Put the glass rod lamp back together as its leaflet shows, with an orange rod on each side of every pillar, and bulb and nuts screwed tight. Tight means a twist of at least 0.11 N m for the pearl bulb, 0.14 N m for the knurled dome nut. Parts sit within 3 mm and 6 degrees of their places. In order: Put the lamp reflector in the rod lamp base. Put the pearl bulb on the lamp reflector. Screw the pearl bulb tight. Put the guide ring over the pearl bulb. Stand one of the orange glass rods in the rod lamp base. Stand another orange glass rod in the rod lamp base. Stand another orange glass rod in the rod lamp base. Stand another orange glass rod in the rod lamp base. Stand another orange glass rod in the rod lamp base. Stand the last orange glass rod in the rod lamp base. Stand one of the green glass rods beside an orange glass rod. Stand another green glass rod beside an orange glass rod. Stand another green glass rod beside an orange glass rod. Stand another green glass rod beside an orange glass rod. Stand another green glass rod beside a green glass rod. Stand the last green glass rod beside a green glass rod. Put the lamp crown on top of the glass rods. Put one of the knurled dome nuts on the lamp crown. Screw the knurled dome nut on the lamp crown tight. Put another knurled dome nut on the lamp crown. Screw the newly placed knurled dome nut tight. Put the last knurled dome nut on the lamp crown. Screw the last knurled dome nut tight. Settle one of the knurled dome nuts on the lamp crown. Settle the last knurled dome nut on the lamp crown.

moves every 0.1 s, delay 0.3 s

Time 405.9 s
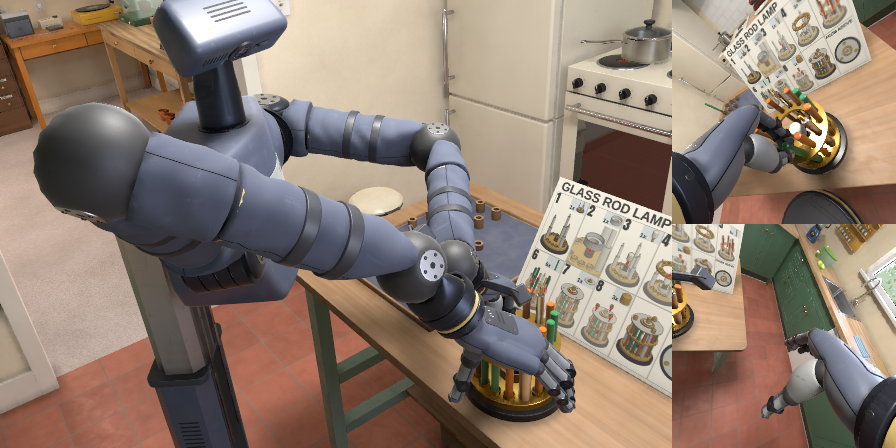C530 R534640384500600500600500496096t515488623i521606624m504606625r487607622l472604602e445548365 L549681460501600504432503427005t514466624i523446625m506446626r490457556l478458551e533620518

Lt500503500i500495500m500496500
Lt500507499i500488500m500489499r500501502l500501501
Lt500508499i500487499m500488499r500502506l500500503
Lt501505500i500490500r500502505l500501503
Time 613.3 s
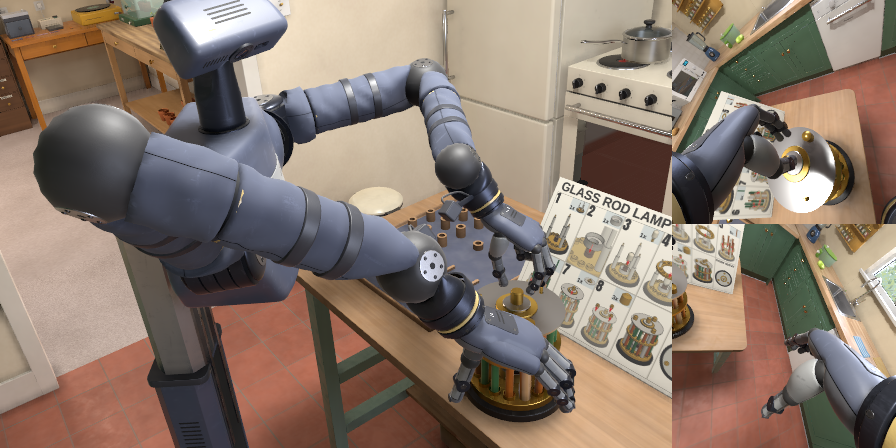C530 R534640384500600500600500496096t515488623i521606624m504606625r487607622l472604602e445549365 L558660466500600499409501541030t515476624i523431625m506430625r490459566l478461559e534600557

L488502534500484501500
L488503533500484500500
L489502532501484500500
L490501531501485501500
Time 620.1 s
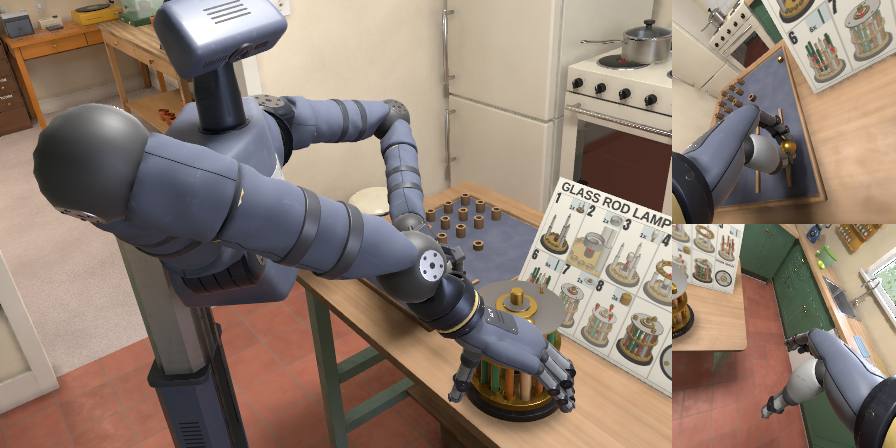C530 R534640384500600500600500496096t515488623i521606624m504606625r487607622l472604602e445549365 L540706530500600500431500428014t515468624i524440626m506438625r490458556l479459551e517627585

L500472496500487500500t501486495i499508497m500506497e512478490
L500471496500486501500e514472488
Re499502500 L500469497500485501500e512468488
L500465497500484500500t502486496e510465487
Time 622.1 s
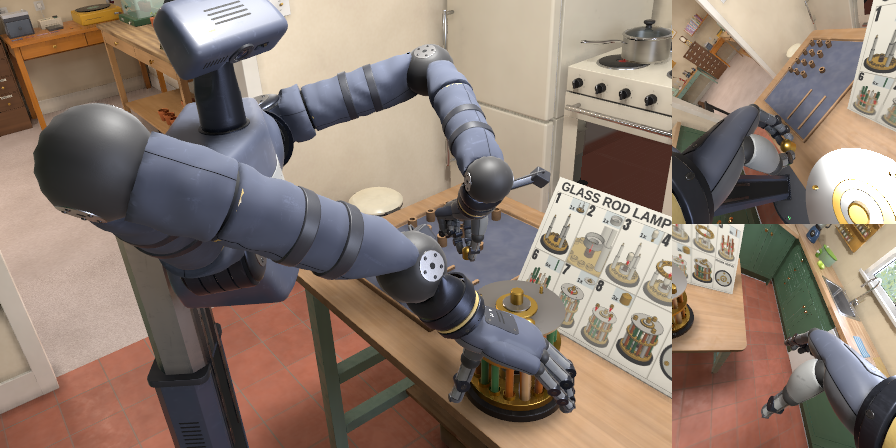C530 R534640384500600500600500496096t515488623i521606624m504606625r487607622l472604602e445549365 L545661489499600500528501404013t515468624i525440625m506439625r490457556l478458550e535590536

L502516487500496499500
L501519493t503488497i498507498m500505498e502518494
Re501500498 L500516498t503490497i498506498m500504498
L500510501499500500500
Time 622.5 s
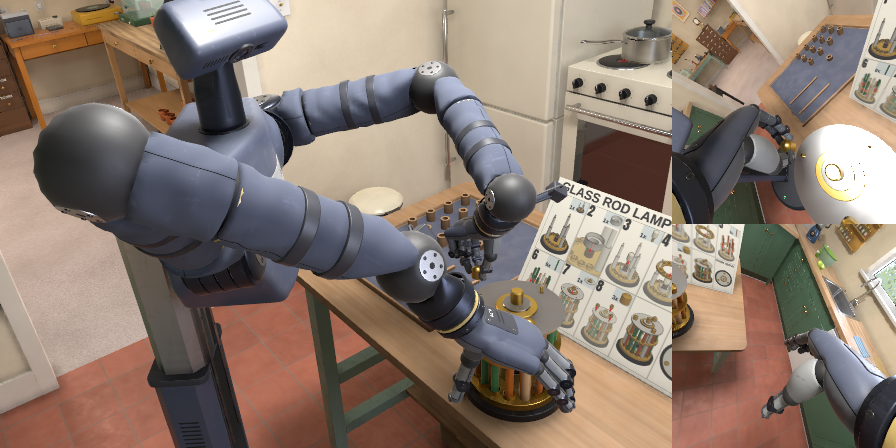C530 R534640384500600500600500496096t515488623i521606624m504606625r487607622l472604602e445549365 L546665479499600501538501407013t515468624i525440625m506439625r490457556l478458550e535595525

L500504501
L500500500t501489497m500504499
L500500500
hold
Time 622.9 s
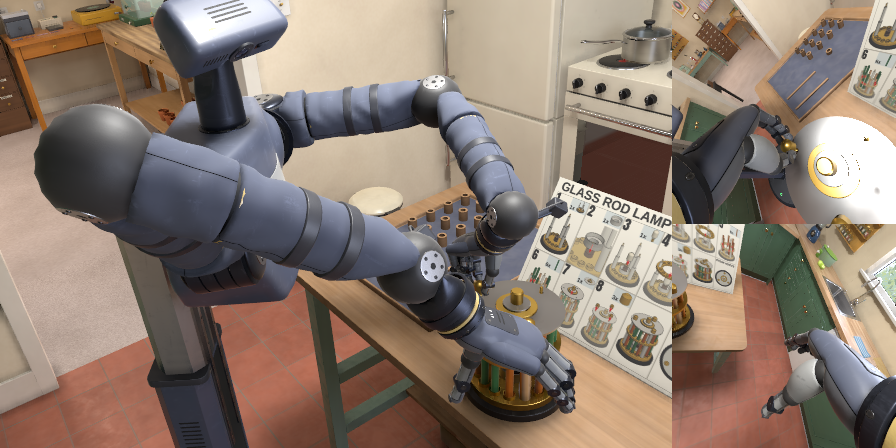C530 R534640384500600500600500496096t515488623i521606624m504606625r487607622l472604602e445549365 L546670478500600500538500408014t516468624i524440625m506439624r490457556l478458550e536600525

hold
L500501500t501488497m500505498e501508501
L501502500
L501503500e501511501
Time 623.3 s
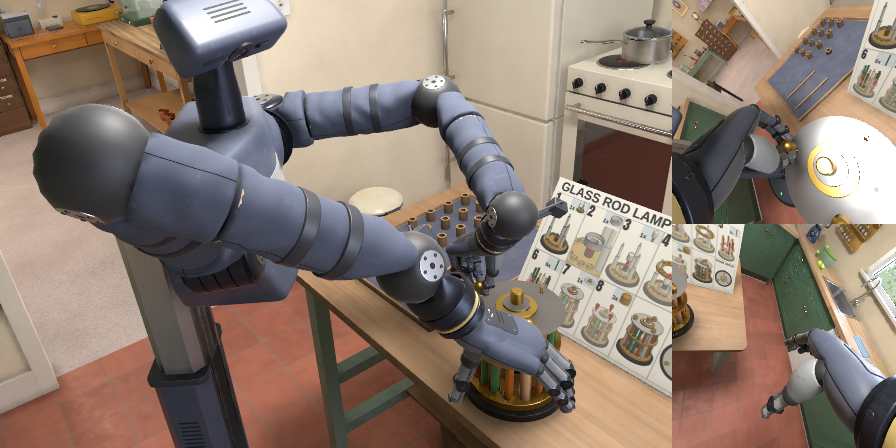C530 R534640384500600500600500496096t515488623i521606624m504606625r487607622l472604602e445549365 L546670478500600500538500408014t516468624i524440625m506439625r490457556l478458550e536600525

L501503500t501487496i499507498
hold
hold
hold
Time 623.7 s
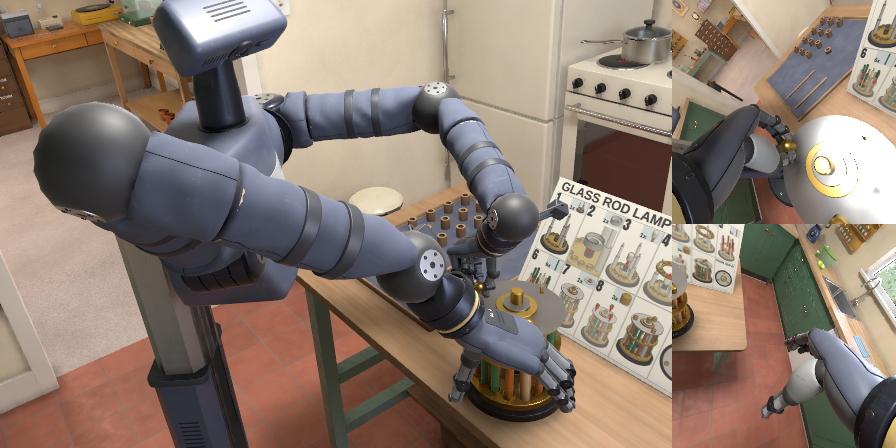C530 R534640384500600500600500496096t515488623i521606624m504606625r487607622l472604602e446548365 L547671478500600500538500408014t516468624i524440625m506439625r490457556l478458550e536604526

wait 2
L499500499
L499501499501500500500
L499502499e500508499
L500502500
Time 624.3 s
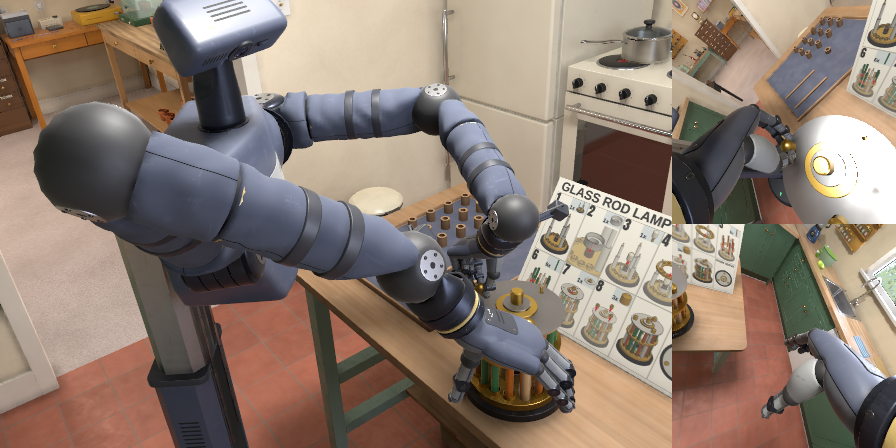C530 R534640384500600500600500496096t515488623i521606624m504606625r487607622l472604602e446548365 L547672478500600500538500408014t516468624i524440625m506438625r490457556l478458550e536604526

L500502500
L500502500
L500503500
L500502501
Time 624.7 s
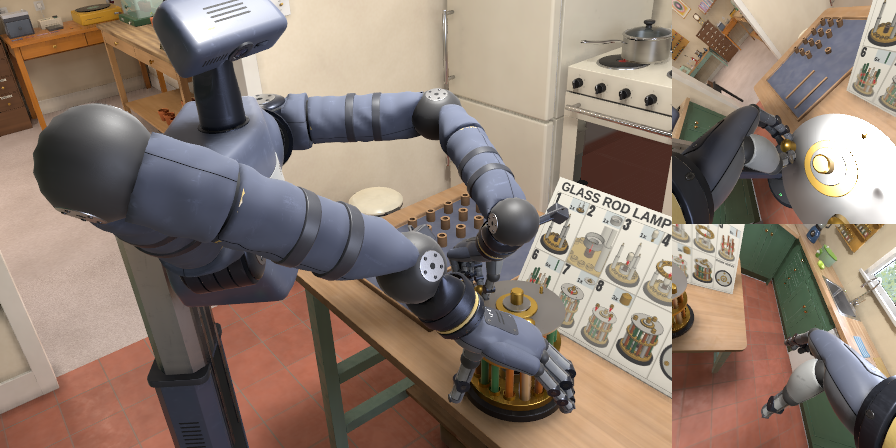C530 R534640384500600500600500496096t515488623i521606624m504606625r487607622l472604602e445548365 L547672478500600501538501408014t516468624i524440625m506438625r490457556l478458550e536606526

L500501501
Lt502490497
L500500500
hold
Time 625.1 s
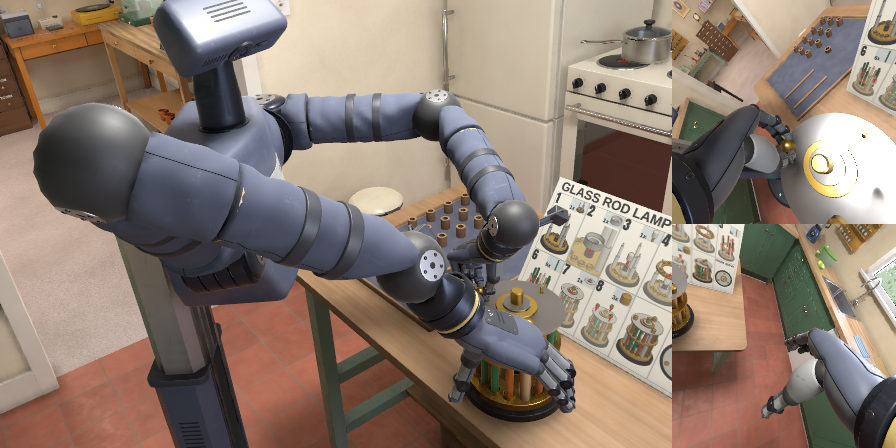C530 R534640384500600500600500496096t515488623i521606624m504606625r487607622l472604602e445548365 L547673478500600501538501408014t516468624i524440625m506438625r490457556l478458550e536607525

Li498506498m500504498
hold
hold
L500501500t501486496i499508498m500506498
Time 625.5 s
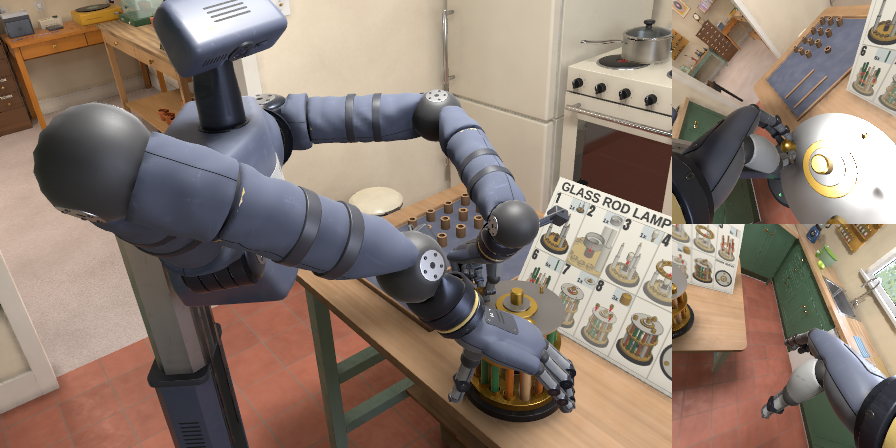C530 R534640384500600500600500496096t515488623i521606624m504606625r487607622l472604602e445548365 L547673478500600501538501408014t516468624i524440625m506439625r490457556l478458550e536607525

L500502501t501485496
L499502501499501500500t501485495i499509497
L499502500499502500500t501483495i498509497m499507497
L500502500500503500500t501481494i498510497m499507497
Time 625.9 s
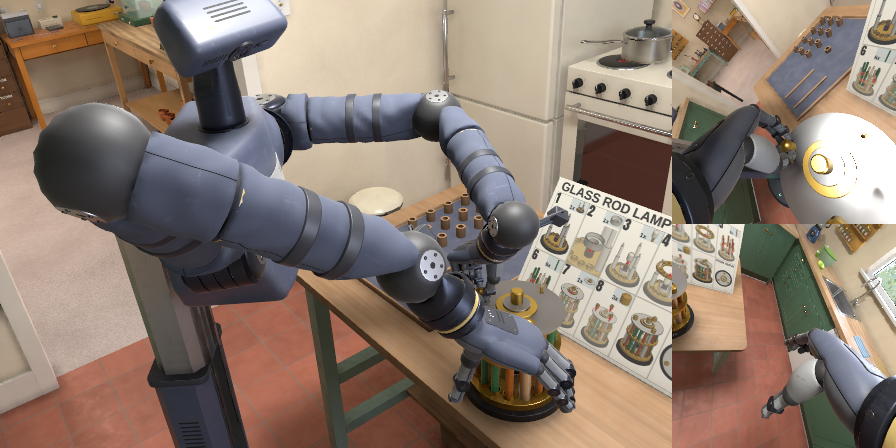C530 R534640384500600500600500496096t515488623i521606624m504606625r487607622l472604602e445548365 L547674478500600501538501408014t516468624i524440626m507439625r490457556l478458550e536607525

L499502500500505500500t502480493m499508497
L499502500500509500500i498510496
L499501500500512500500
L499501500500514500500
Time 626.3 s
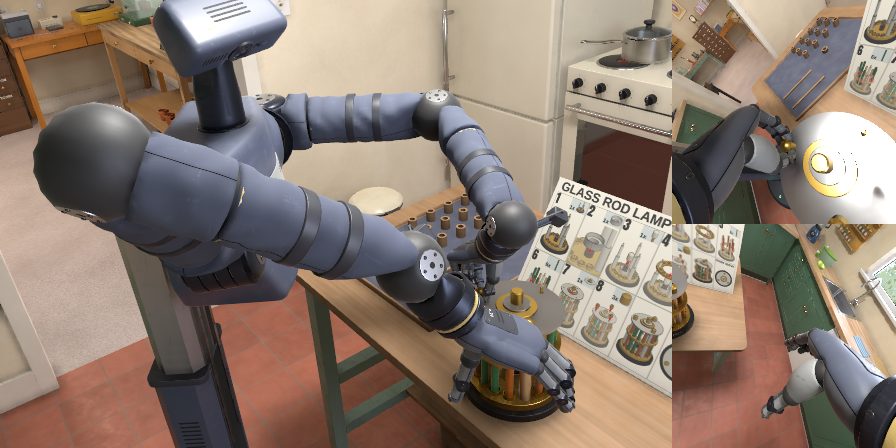C530 R534640384500600500600500496096t515488623i521606624m504606625r487607622l472604602e445548365 L546674478500600500534500406013t516468624i524440626m506439624r490457556l478458550e536607526

L499501500500516500500
L499501500500517500500
L499502500500518500500t500480493i498511496
L499502500500518501500
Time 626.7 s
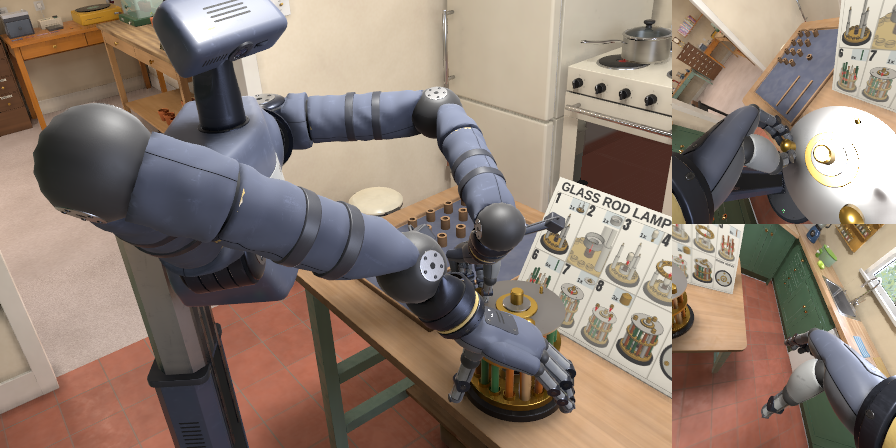C530 R534640384500600500600500496096t515488623i521606624m504606625r487607622l472604602e445548365 L546674478500600500514500401013t517467624i524440625m506440624r490457556l478458550e536605526

L499502500500518501500e500490501
Re500501501 L499502501500518500500e499485500
L499502501500518500500
L498501501500517500500
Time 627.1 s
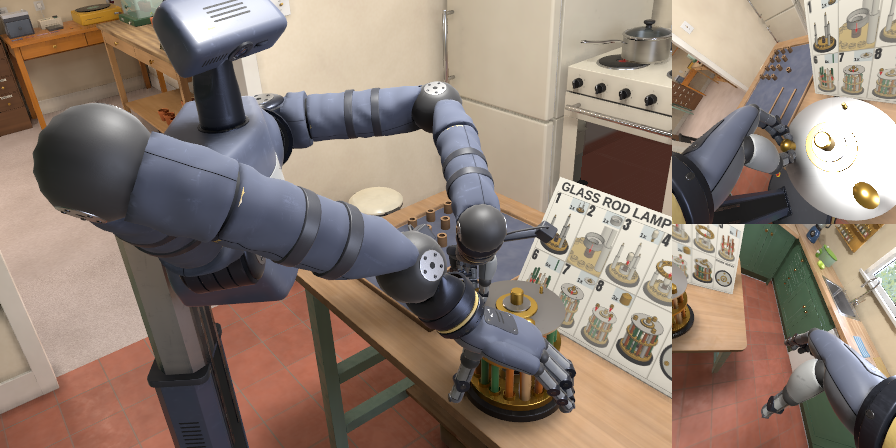C530 R534640384500600500600500496096t515488623i521606624m504606625r487607622l472604602e446548364 L546674478500600500488500401013t517467624i524440625m506439624r490457556l478458550e536602526

L499501501500517500500
L499501501500518501500
L498501501500518501500t499481493i498511497
L498501501500518500500
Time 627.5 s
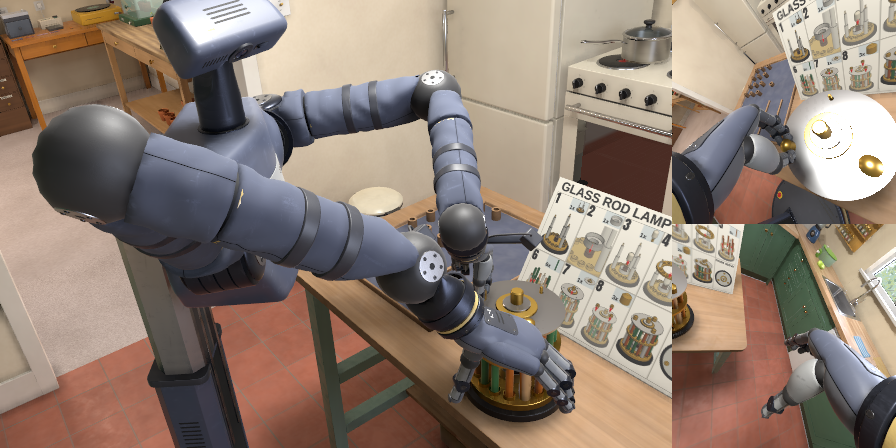C530 R534640384500600500600500496096t515488623i521606624m504606625r487607622l472604602e445549365 L546674478501600500463500407013t516467624i524440625m506439624r490457556l478458550e536597528

L499501501500518500500
L499501501500517500500
L498501500500517500500
L499501500500518501500e501499510
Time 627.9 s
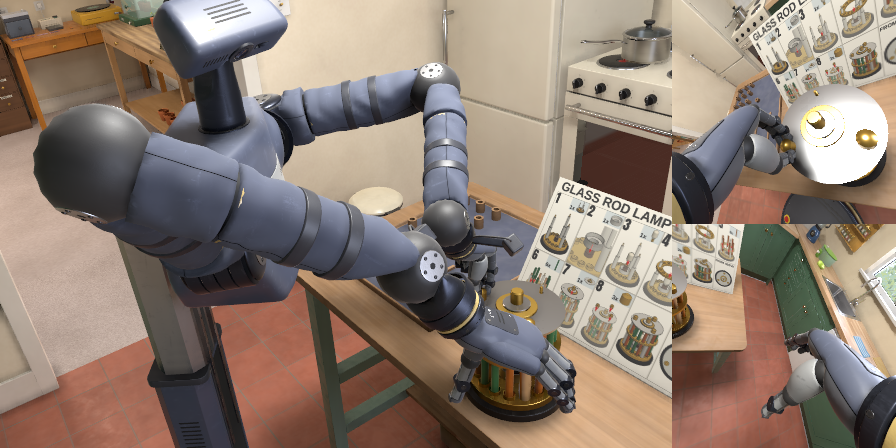C530 R534640384500600500600500496096t515488623i521606624m504606625r487607622l472604602e445549365 L546674478500600500439500421013t516467624i524440626m506439625r490457556l478458550e536594530

L499501501500518501500
L499501501500517500500
L499501501500517500500
L499501501500518500500
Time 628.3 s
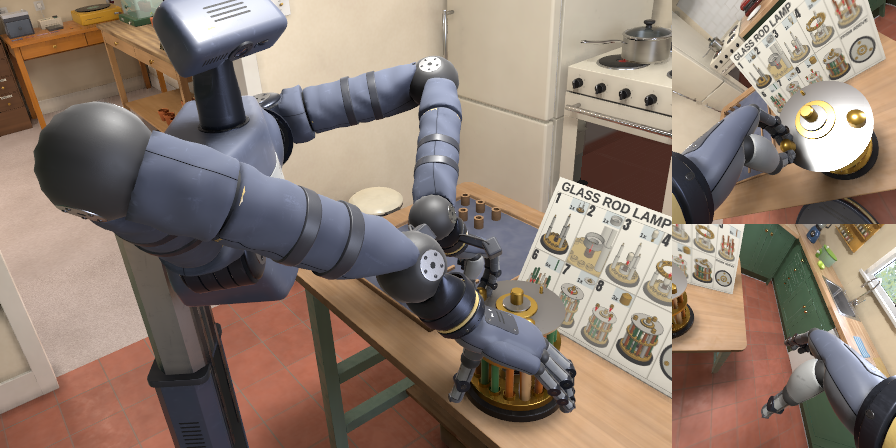C530 R534640384500600500600500496096t515488623i521606624m504606625r487607622l472604602e446548365 L546674478500600500421500439013t515467624i524440626m506439625r490457556l478458550e536593534

L499502501500518500500
L499502501500518501500
L500501501500517501500
L500502501500517500500
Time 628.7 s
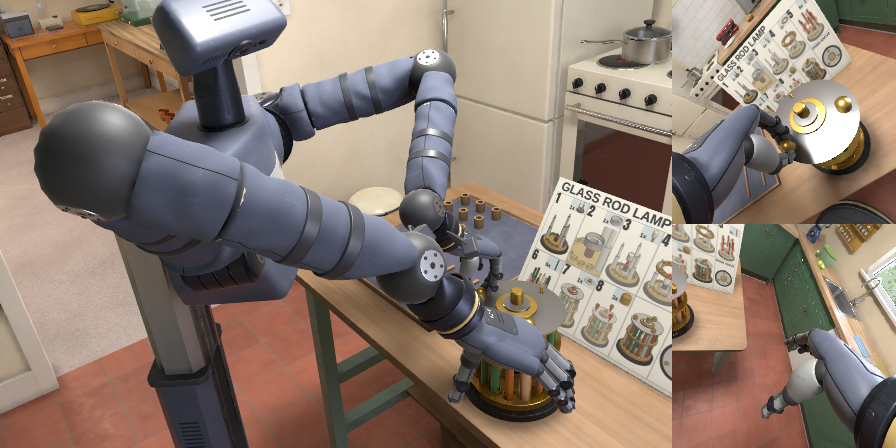C530 R534640384500600500600500496096t515488623i521606624m504606625r487607622l472604602e446548365 L546674478501600500408501462013t515467624i524440626m506439625r490457556l478458550e535590539

L499502501500518500500
L499501501500518501500
L499501501500517501500
L499501501500517500500
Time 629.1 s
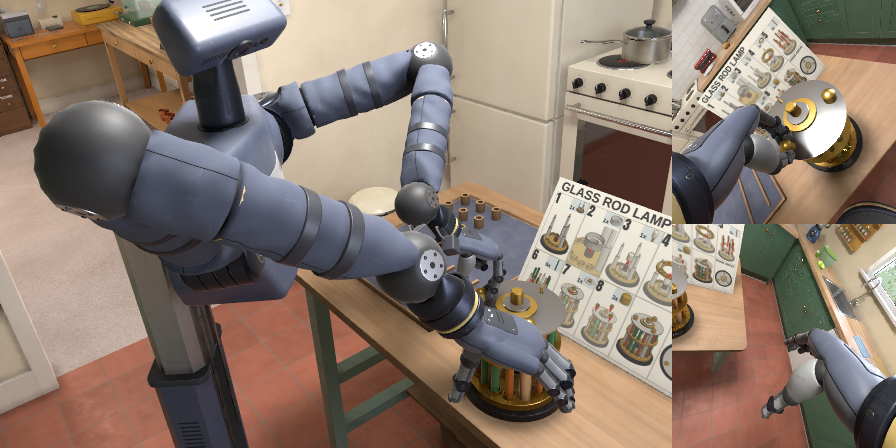C530 R534640384500600500600500496096t515488623i521606624m504606625r487607622l472604602e446548365 L546674478501600500401501487013t515467624i524440626m506439625r490457556l478458550e534588545

L499501501500518500500
L499501501500518500500
L499501501500517501500
L499501502500517501500
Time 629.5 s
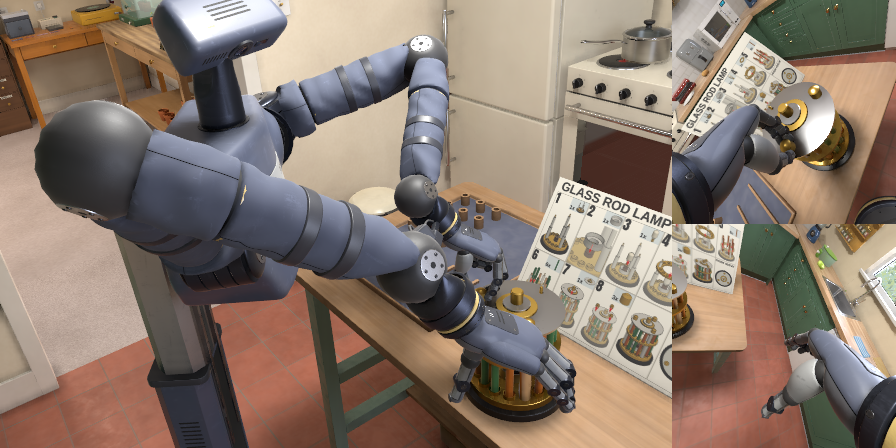C530 R534640384500600500600500496096t515488623i521606624m504606625r487607622l472604602e446548365 L546674478501600500401500513013t515467624i524440626m506439625r490457556l478458550e533587551

L499501502500518500500
L499501501500518500500
L500501501500517501500
L500501501500517501500
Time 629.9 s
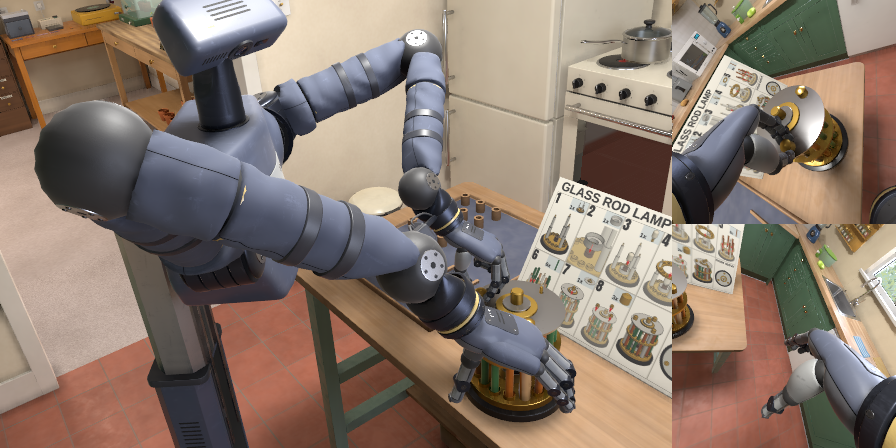C530 R534640384500600500600500496096t515488623i521606624m504606625r487607622l472604602e446548365 L546674478501600500408500538013t515467624i524440626m506439625r490457556l478458550e531585557

L500501501500518500500
L500501501500518500500
L500501501500517500500e495499510
L500501501500517501500e496503511
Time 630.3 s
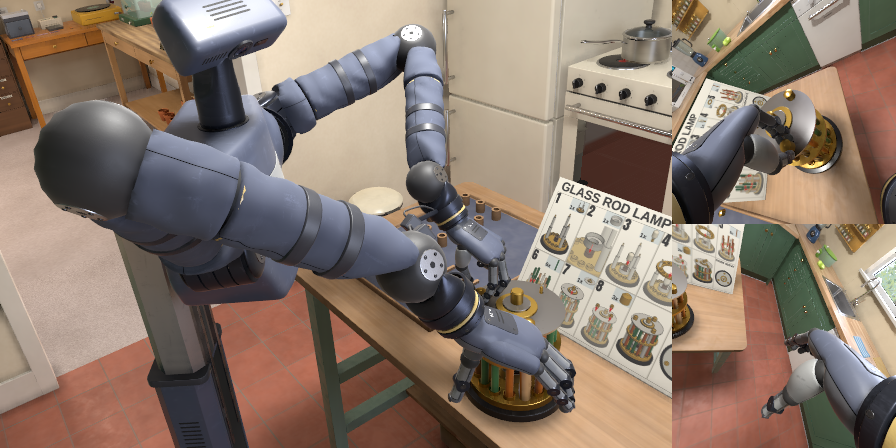C530 R534640384500600500600500496096t515488623i521606624m504606625r487607622l472604602e446548365 L546674478500600500419500558013t514467624i524440626m506439625r490457556l478458550e530584561

L500501501500517501500e497503510
L499502501500517500500e498502506
L500502501500516500500e499500504
L500502500500513501500e500501503
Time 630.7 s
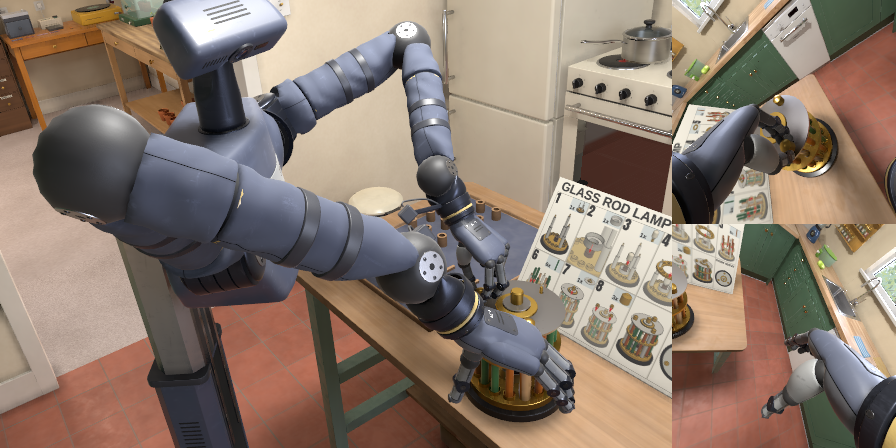C530 R534640384500600500600500496096t515488623i521606624m504606625r487607622l472604602e445549365 L546674478500600500437500578013t514467624i524440626m506439625r490457556l478458550e528583565

L500502500500510501500
L500502501500508500500e499498499
L500502501500506500500t503481494i498510496m500509496
hold
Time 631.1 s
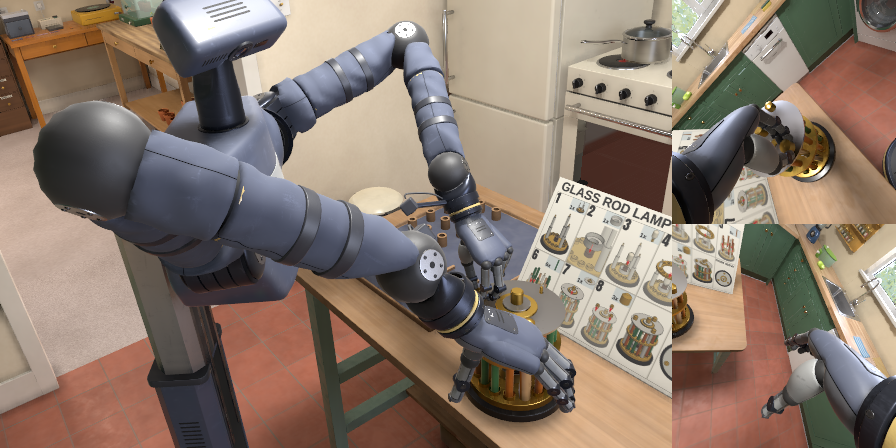C530 R534640384500600500600500496096t515488623i521606624m504606625r487607622l472604602e446548365 L546674478500600500457500590012t514467624i523441626m506439625r490457556l478458550e527583567

hold
hold
hold
hold
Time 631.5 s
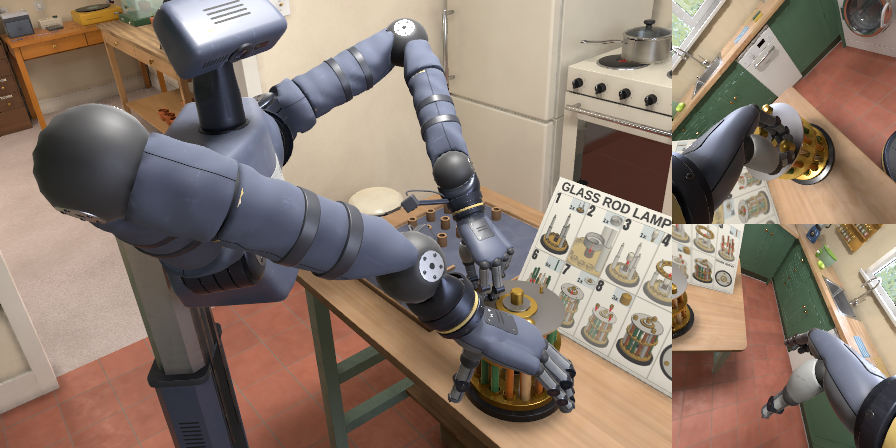C530 R534640384500600500600500496096t515488623i521606624m504606625r487607622l472604602e445549365 L546674478500600500462500592013t514468624i523440625m506438625r490457556l478458550e527582567

Lt501490497i499505498m500504498
Lt500501500i500501500m500501500
Lt500502500i500499500m500499500
Lt500503500i500497500m500497500
Lt500503500i500496500m500496500
Lt500506500i500492500m500493500r500501502l500501501
L500500500t501505500r500503503l500502505
Lt501503500m500498500r500502506l500501504
Lr500501504l501502504
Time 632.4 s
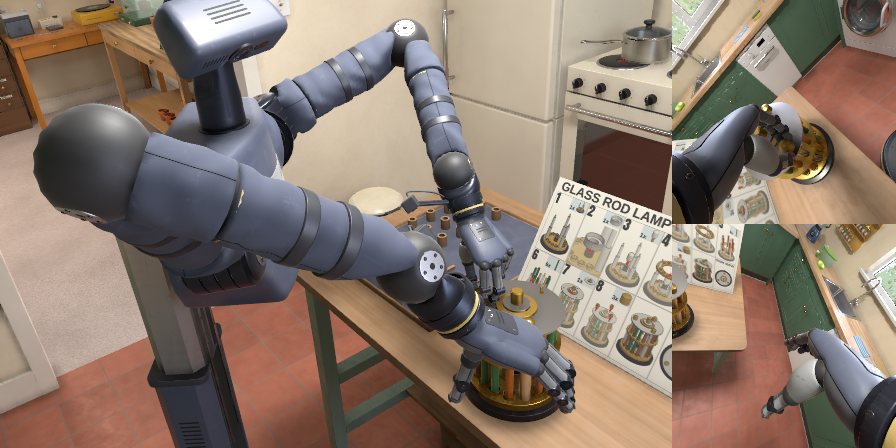C530 R534640384500600500600500496096t515488623i521606624m504606625r487607622l472604602e445549365 L546675478500600500462500592020t514471624i524437625m506435625r490457556l478458550e527582567

Lr500500503l501501504
Lr500500502l501501504
Lr500500502
Lr500500502
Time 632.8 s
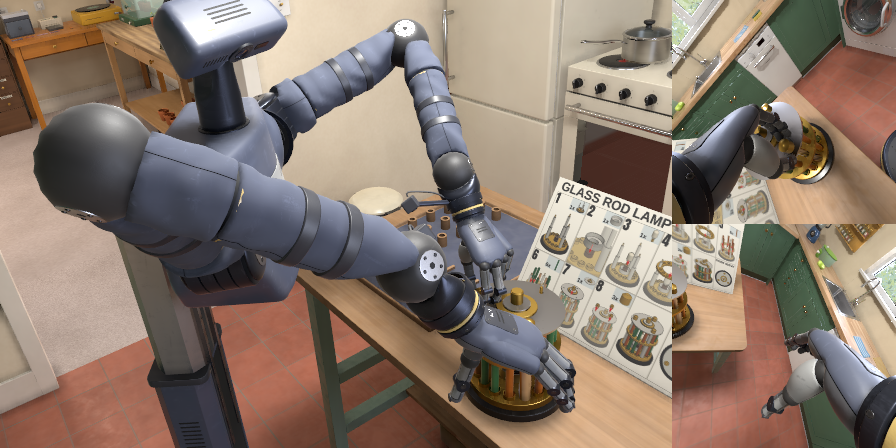C530 R534640384500600500600500496096t515488623i521606624m504606625r487607622l472604602e445549365 L546675478500600500461500592029t515475624i524431626m506431625r490460561l478461555e527582567

Lr500500502l500500501
Lr500500502l500500501
L500499500500499500500r500500502
L500498500500497500500
L500497500500494500500
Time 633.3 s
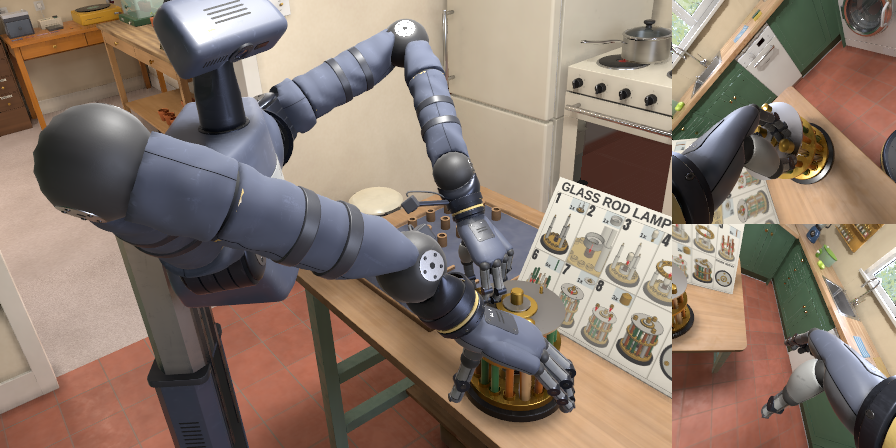C530 R534640384500600500600500496096t515488623i521606624m504606625r487607622l472604602e445549365 L546675478500600500461500592029t515475624i524431626m506432625r490460565l479461559e527582567

L500496500500490500500
L500495500500488500500
L501494500500487500500
L501495499500487500500
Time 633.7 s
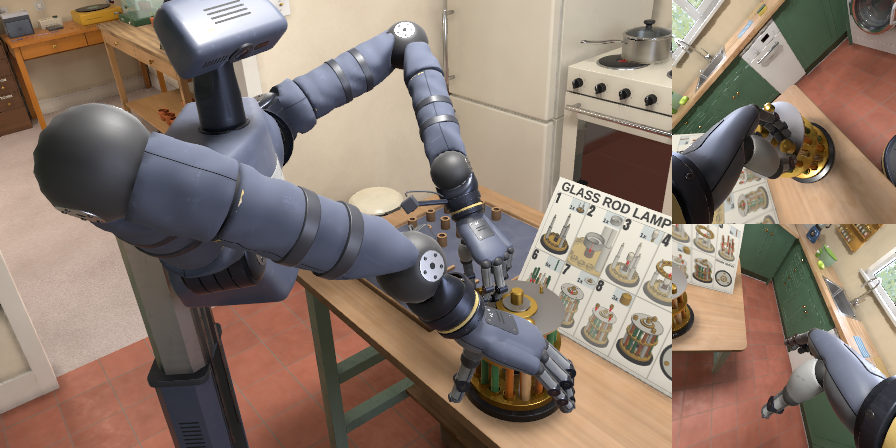C530 R534640384500600500600500496096t515488623i521606624m504606625r487607622l472604602e445549365 L546673478500600500453500588029t515475624i524431626m506432625r490460566l479461560e527585569

L500496499500488500500
L500497500500488500500
L500498500500488500500
L499499500500487500500
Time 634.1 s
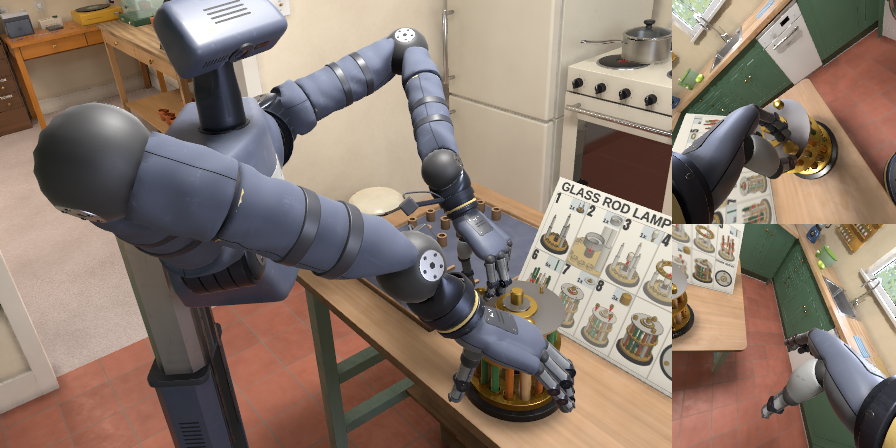C530 R534640384500600500600500496096t515488623i521606624m504606625r487607622l472604602e445549365 L547671478500600500437500578029t515475624i524431626m506432625r490460566l479461560e527588570

L500499500500486499500
L500499500500486499500
L500500500500486500500
L500500501500487500500
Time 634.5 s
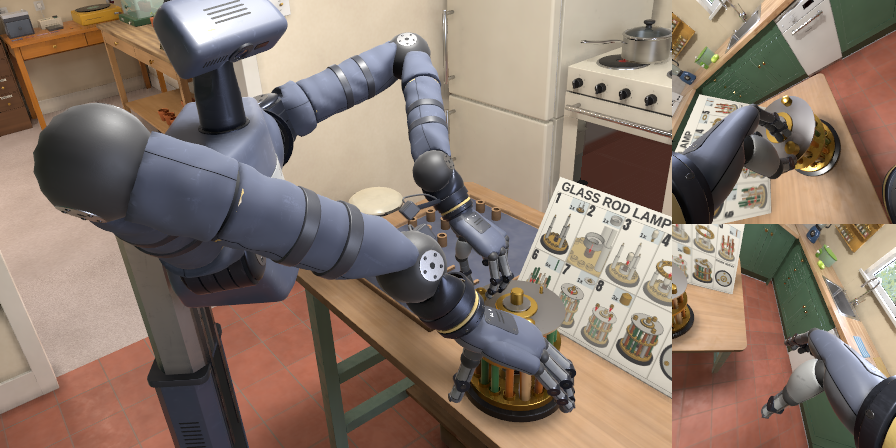C530 R534640384500600500600500496096t515488623i521606624m504606625r487607622l472604602e445549365 L547671478500600500425500566029t515475624i524431626m506432625r490460566l479461560e528590569

L500500501500487500500
L499500500501487500500
L499501500501488500500e504498488
L500501500500488500500
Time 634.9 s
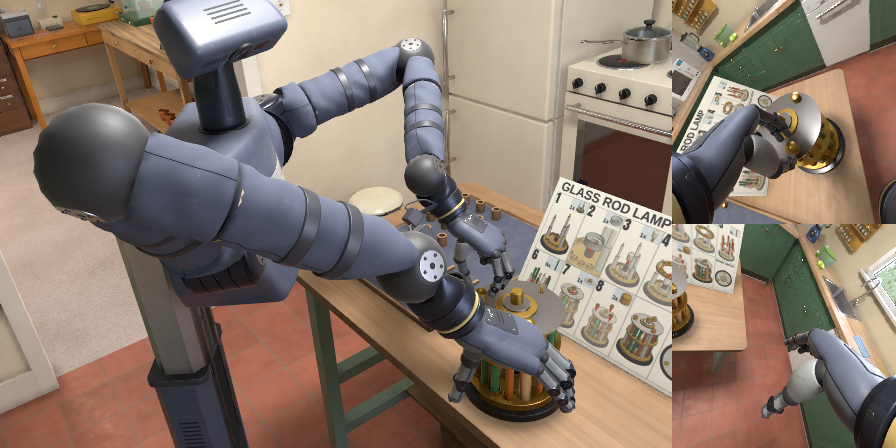C530 R534640384500600500600500496096t515488623i521606624m504606625r487607622l472604602e445549365 L547670478500600499411501546029t515475624i524431626m506432625r490460566l479461560e530592566

L501501500500487500500
L500501500500486500500
L501501500500484500500
L500502500500483500500
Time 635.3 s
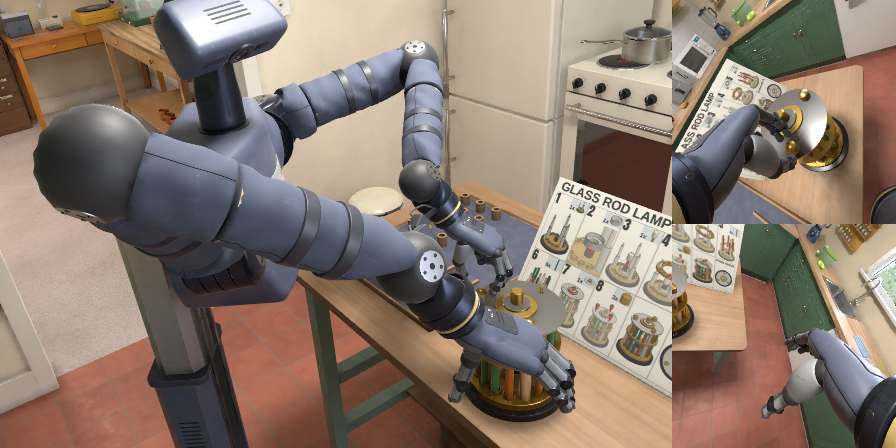C530 R534640384500600500600500496096t515488623i521606624m504606625r487607622l472604602e445549365 L547671478500600500404500529029t515475624i524431626m506432625r490460566l479461560e532593561

L500502500501482500500
L500501500501482500500
L500501500500482500500
L499502500500482500500
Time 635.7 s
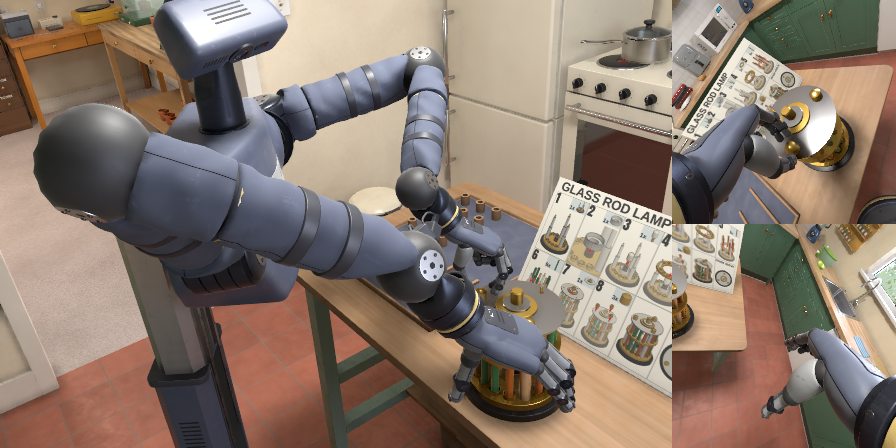C530 R534640384500600500600500496096t515488623i521606624m504606625r487607622l472604602e445549365 L547672478500600500400500503029t515475624i524431626m506432625r490460566l479461560e534595554

L500502501500481500500
L500501500500482500500
L501502500500482500500
L500502500500482500500
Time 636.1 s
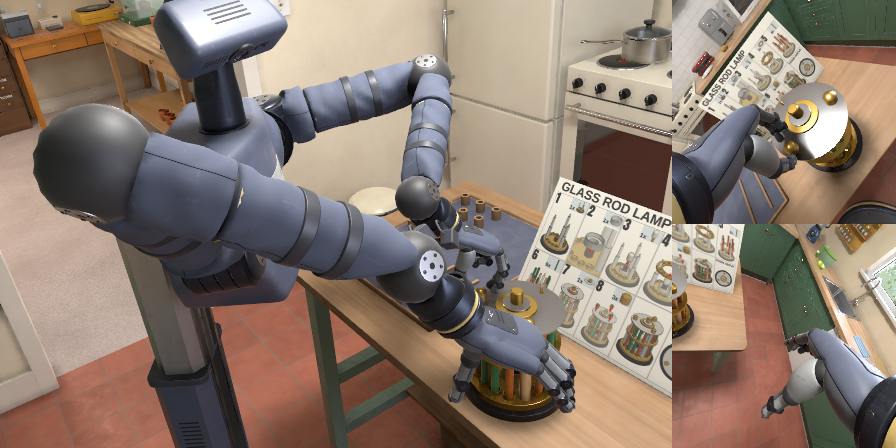C530 R534640384500600500600500496096t515488623i521606624m504606625r487607622l472604602e445549365 L547672478500600500403500475029t515475624i524431626m506432625r490460566l479461560e535597547

L500501500500482500500
L500501500501482500500
L499501500501481500500
L499501500500481500500e500500486
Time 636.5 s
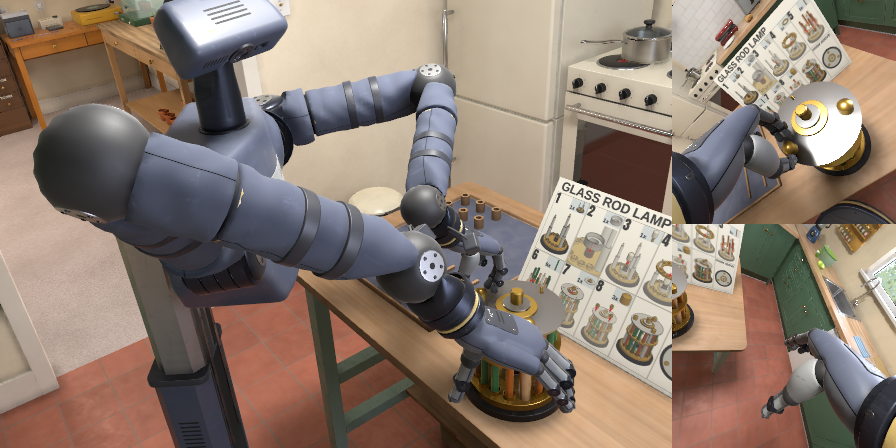C530 R534640384500600500600500496096t515488623i521606624m504606625r487607622l472604602e445549365 L547673478500600499413500450029t515475624i524431626m506432625r490460566l479461560e536600541

L500500500500482500500e499492485
L500500500500482500500e499489485
Re501499499 L500501500500482500500e498490485
L500501500500482500500
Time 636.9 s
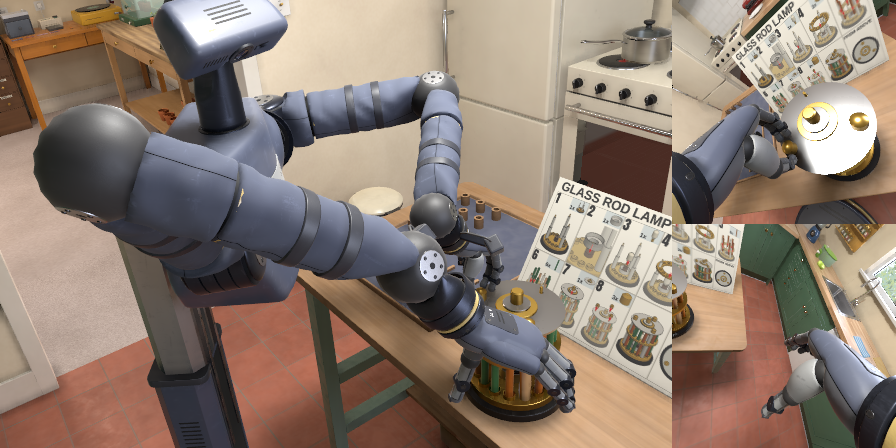C530 R534640384500600500600500496096t515488623i521606624m504606625r487607622l472604602e445549365 L547673478500600500431500428029t515475624i524431626m506432625r490460566l479461560e536600535

L500501500500482501500e498494488
L499500500500482501500e498491488
L500500500500482500500
L500500501500482500500
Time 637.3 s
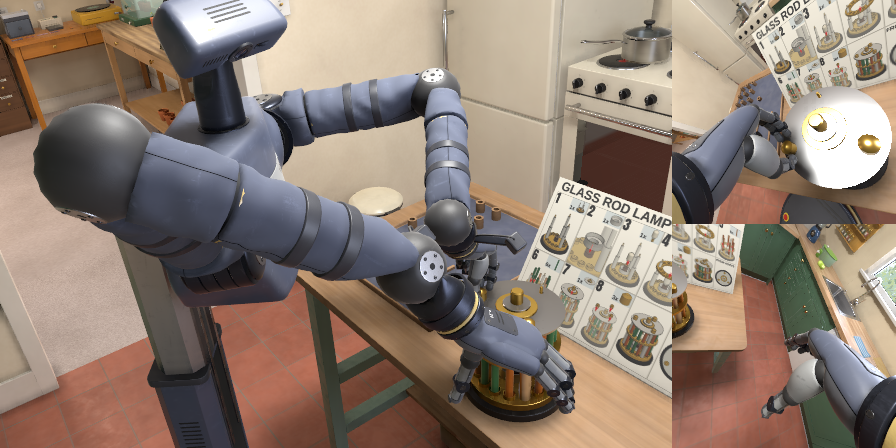C530 R534640384500600500600500496096t515488623i521606624m504606625r487607622l472604602e445548365 L547674478500600500453500412029t515475624i524431626m506432625r490460566l479461560e536597529

L500500501500481500500
L500500500500481500500
L500499499500482500500e500511498
L499499500500482500500
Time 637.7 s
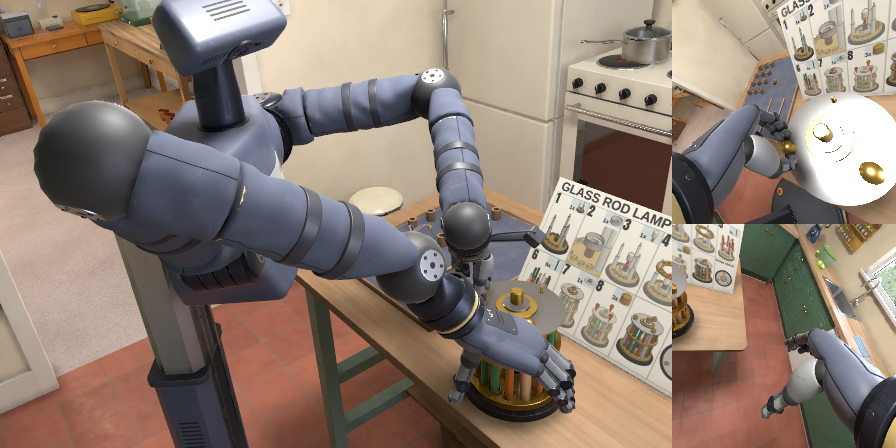C530 R534640384500600500600500496096t515488623i521606624m504606625r487607622l472604602e446548365 L547674478500600500480500402029t515475624i524431626m506432625r490460566l479461560e536598526

L499500500500482500500
L500500500500482500500
L500500500500483500500
L500500500500485500500
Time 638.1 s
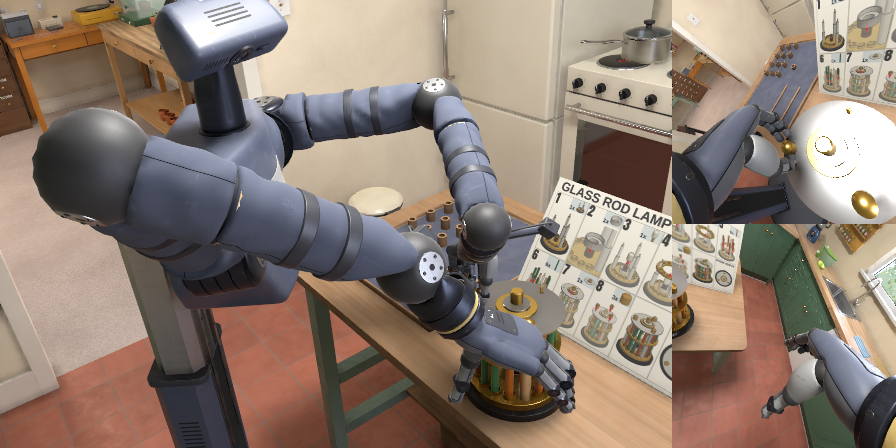C530 R534640384500600500600500496096t515488623i521606624m504606625r487607622l472604602e445549365 L546673478500600500504500400029t515475624i524431626m506432625r490460566l479461560e536601526

L500500500500487500500
L500500500500489500500
L500500501500492500500
L500500501500496500500
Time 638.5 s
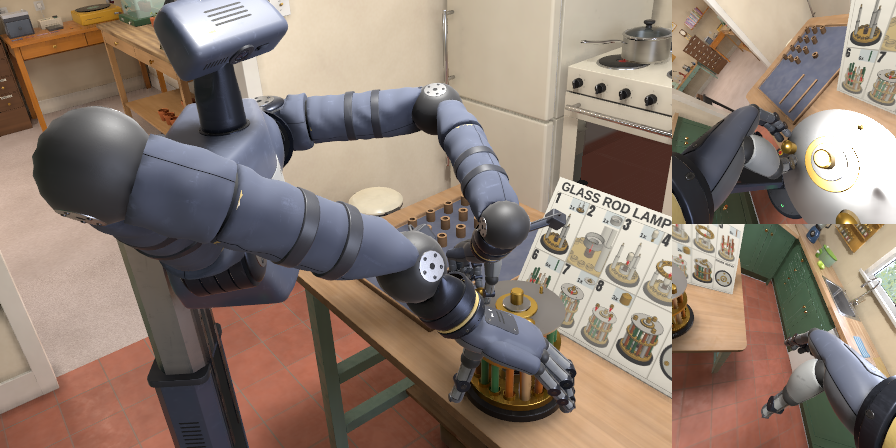C530 R534640384500600500600500496096t515488623i521606624m504606625r487607622l472604602e445549365 L547673478500600500531500405029t515475624i524431626m506432625r490460566l479461560e536604525

hold
hold
Lt500495500i500506500m500504501
hold
